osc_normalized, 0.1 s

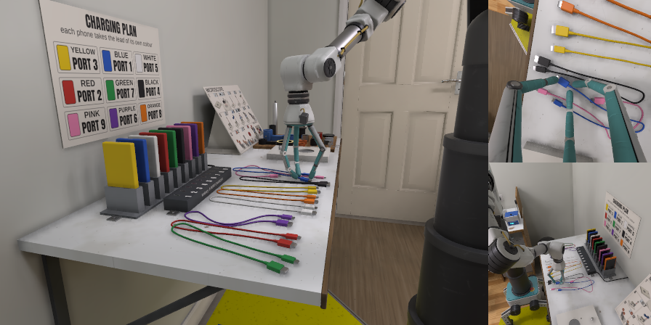R 334 -330 18, -4 0 -100, 98 -20 -4, 27, tips 0 -33 200, 11 7 199, -11 7 199. Base. Camera 214 562 286, 30 -92 -25, -95 -30 -2

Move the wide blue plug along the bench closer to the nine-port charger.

[-0.006, -0.001, -0.011, 0.000, 0.001, -0.007, 0.69, 0.000, 0.000, 0.000, 0.000, 0.000, 0.000, 0.000, 0.000, 0.000, 0.000, 0.000, 0.000]
